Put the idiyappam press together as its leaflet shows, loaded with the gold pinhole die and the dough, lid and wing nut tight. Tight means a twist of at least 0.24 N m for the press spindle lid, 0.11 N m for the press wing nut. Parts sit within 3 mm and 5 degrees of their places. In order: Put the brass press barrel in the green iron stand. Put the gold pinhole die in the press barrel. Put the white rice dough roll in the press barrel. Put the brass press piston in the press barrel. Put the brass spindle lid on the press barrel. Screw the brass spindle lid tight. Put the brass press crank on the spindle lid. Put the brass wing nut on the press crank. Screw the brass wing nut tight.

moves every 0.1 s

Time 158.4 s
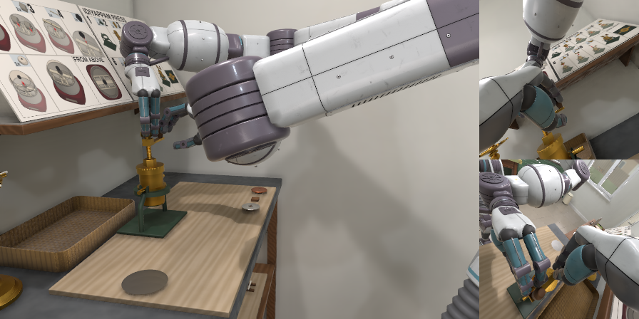C514 R443541491501600501523500403001t519543654i529558653m507570652e534491556 L454548507421554528551584482031t521468653i530417655m506416654e501516374

R499502500500520500500t502527489i499477487e516497514
R499502500500519500500t504522493i499484492m499496499
R498502501499519500500t506526491i499484491m499495498
R499502501499518500500t507530489i499483490m500493497
R499502501500517500500t508531488i498481490m500492497
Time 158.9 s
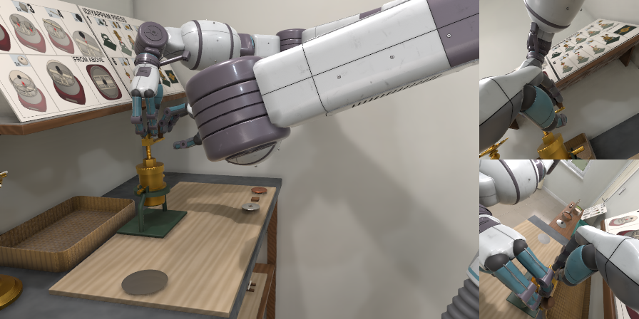C514 R442541491502600500489500401001t517542653i530556652m507571652e542490563 L454548507421554528551584482031t521468653i530417655m506416654e501516374

R499502501500516500500
R499502501500515500500t509531488 Lm500500501
R499502501500513500500
R499502502500512500500e510495507
R499502502500511500500t510531488m500491496
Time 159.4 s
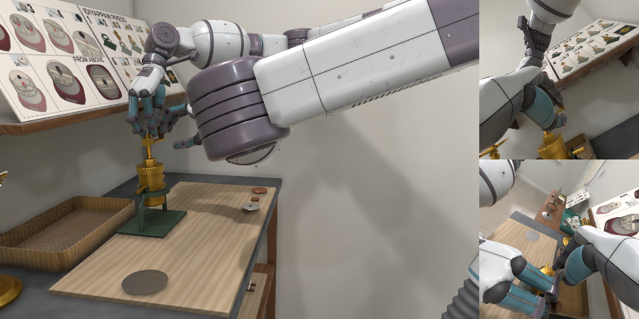C514 R442541491502600499465500406000t517543653i530556652m506572652e547489567 L454548507421554528551584482031t521468653i530417655m506416655e501516374

R499502502500510500500 Lm500500499
R499502501500507500500t512531488i498481489
R500502502501504500500
R500502502501503500500
R499502502500503500500 Li500499500
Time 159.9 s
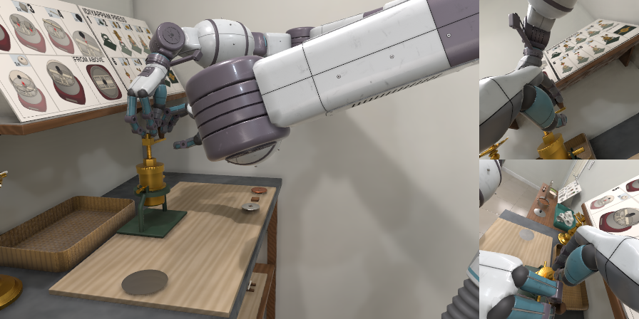C514 R442541491501600499455500411000t517543653i530556652m506572652e549488568 L454548507421554528551584482030t521468653i530418655m506416654e501516374

R499502502500503500500t513531488
R500502502501503500500
R500502502501504500500
Rt514531488m500490496 Li500498500
R499502502500503499500
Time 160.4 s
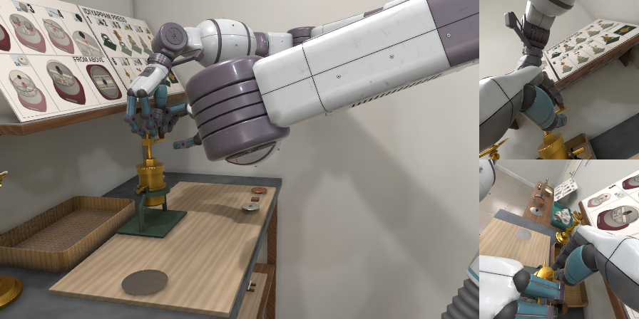C514 R442541490501600499451499413001t517543653i530556652m506572652e550488569 L454548507421554528551584482030t521468653i530418654m506416654e501516374

R499502502500504499500 Li500498501
R500500500500499500500t515531488
hold
R500501501
Rt516532487m501490495 Li500498500
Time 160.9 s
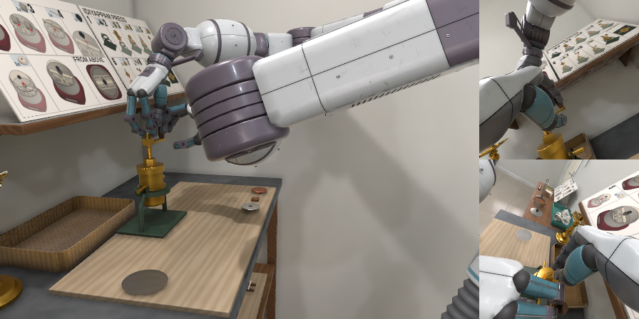C514 R442541490501600499451499413001t519543653i530556652m507571652e550488569 L454548507421554528551584482030t521468653i530418654m506416654e501516374

Li499497500
R500501501500501500500 L500500500
R500500500500503500500
R500500500501505500500 L501500500i500497501
R500500500501508500500i498481490
R501500499500510500500 L501501500
